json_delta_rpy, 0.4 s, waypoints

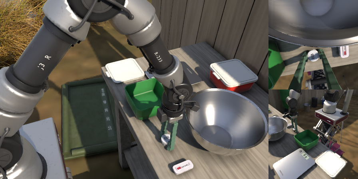R 511 -19 20, 0 0 -100, 0 -100 0, 38. Camera 217 -412 710, 29 67 -68, 92 -39 0

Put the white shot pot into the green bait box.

{"arm": {"position": {"x": -0.4, "y": 0.7, "z": 18.1}, "grip": 0.32}}
